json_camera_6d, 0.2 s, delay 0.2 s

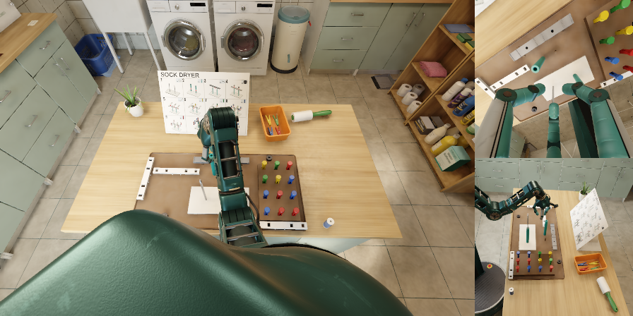R -77 -16 765, 0 56 83, 49 72 -48, 33, tips 0 -25 152, 21 12 152, -22 13 152. Base. Head 43 57. Camera 1724, 0 -55 -84
{"arm": {"position": [-0.077, -0.016, 0.765], "rotation": [0.872, -0.404, 0.277, 0.490, 0.725, -0.484], "gripper": 0.033, "thumb": [0.000, -0.025, 0.152], "index": [0.021, 0.012, 0.152], "middle": [-0.022, 0.013, 0.152]}, "base": [0.000, 0.000, 0.000], "head": [0.759, 0.988]}

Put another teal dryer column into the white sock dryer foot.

{"arm": {"position": [-0.103, -0.026, 0.827], "rotation": [0.830, -0.465, 0.306, 0.557, 0.694, -0.457], "gripper": 0.033, "thumb": [0.000, -0.025, 0.152], "index": [0.021, 0.012, 0.152], "middle": [-0.022, 0.012, 0.152]}, "base": [0.000, 0.000, 0.000], "head": [0.757, 0.988]}
